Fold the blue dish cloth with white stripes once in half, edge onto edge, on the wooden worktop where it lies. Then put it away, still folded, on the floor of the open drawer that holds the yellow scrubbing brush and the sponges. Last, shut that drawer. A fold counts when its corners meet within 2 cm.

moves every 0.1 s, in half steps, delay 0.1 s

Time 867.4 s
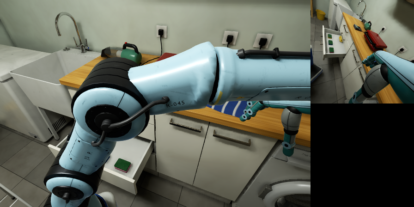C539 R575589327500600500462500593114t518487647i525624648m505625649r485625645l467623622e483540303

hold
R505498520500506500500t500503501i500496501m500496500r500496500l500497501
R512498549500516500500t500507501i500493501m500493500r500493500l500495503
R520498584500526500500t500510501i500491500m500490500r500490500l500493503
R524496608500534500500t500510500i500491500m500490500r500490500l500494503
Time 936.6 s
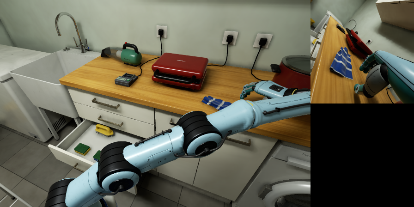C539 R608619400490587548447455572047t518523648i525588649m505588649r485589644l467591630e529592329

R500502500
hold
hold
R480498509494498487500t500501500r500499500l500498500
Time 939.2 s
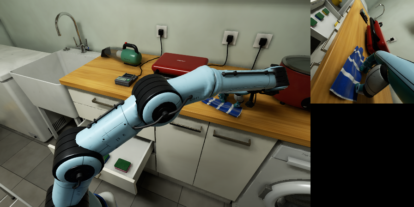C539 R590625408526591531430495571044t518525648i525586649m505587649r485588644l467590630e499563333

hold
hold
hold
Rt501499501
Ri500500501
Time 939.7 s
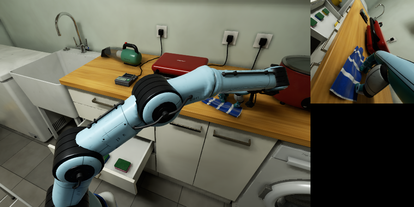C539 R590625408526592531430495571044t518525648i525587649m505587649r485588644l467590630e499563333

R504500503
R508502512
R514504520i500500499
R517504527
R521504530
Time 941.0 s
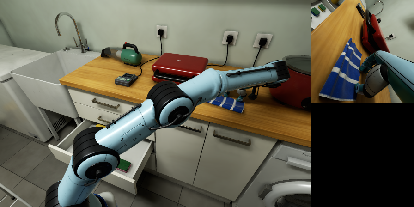C539 R598625420525592531430495571042t518527648i525586649m505587649r485585644l467587630e508573341

Rm500497500r500497500
Rt500501500i500498500r500497500l500497500
Rt499492501i500503500m500501500r500504500l500504500
hold
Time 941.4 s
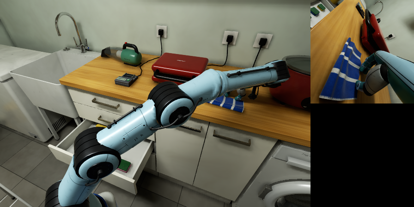C539 R598625421525591532430495571035t518531647i525584649m505585649r485582644l467585630e509574341

R500496500t500490501i500507501m500505500r500508500l500508500
R500488500t501487501i500510501m500507501r500508500l500508500
R497482499500498500500t501484500i500512500m500509500r500510500l500509500
R494480501499494498500t500488500i500510500m500510500r500510500l500510500
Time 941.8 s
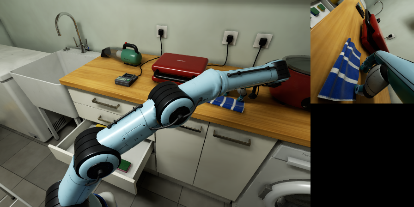C539 R598624421525592532430495571060t518516648i525595650m505593649r485594644l467596630e509574341

R487486501499492498500t500491500i500508500m500511500r500510500l501507500
R483494501499488498500t500492500i500508500m500511500r500510500l501507499
R479498503500488500500t500491500i500509500m500511500r500511500l501507498
R479500503500486500500t500492500i500508500m500508500r500509500l500507498
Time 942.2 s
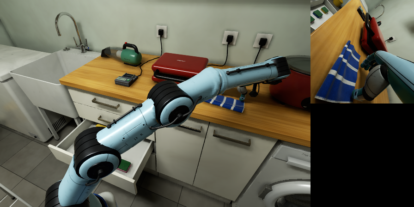C539 R596622421524591533425496566085t518504648i525607650m505607649r485607645l468606629e508573341

R479500503499486498500
R478498501499486498500
R479498503499488498500l500502500
R479500503500488500500
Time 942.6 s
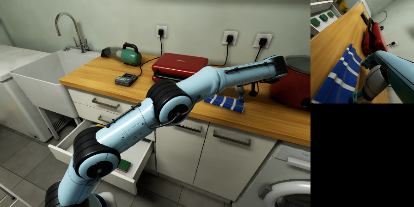C539 R592622421522591534420497560094t518499648i525611650m505611649r485612644l467612628e507572342

R481502502500486500500l500502499
R482504500499486498500
R485508501
R489512501500494500500l499503499
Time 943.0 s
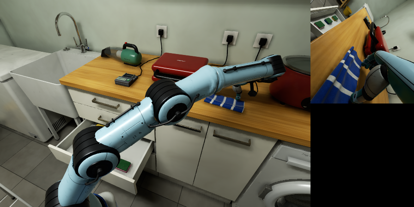C539 R589623422521591536416498554094t518499648i525611650m505611649r485612644l468610628e507572342

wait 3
R500500500
hold
hold
R500502500
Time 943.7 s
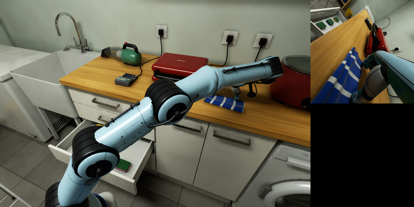C539 R588624422520591536415497553094t518499648i525611650m505611649r485612644l467613627e507572343

R500506500
R499510498
R499512498
R499510498
R500512500
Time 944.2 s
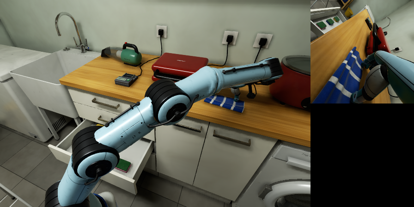C539 R588626422520591536415497553094t518499648i525611649m505611649r485612644l467613627e506572342

R500500500
hold
Rt501501500
hold
hold
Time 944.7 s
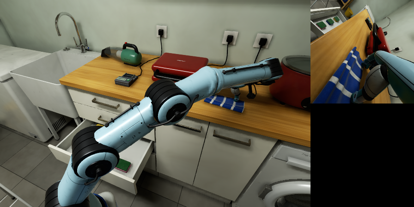C539 R588626422520591536415497553094t518500648i525612649m505611649r485612644l467613627e507573343

hold
R502500504i501500499
R507502510500502500500
R512502516500506500500
R516504525500508500500
R520504528502510499500i499500501
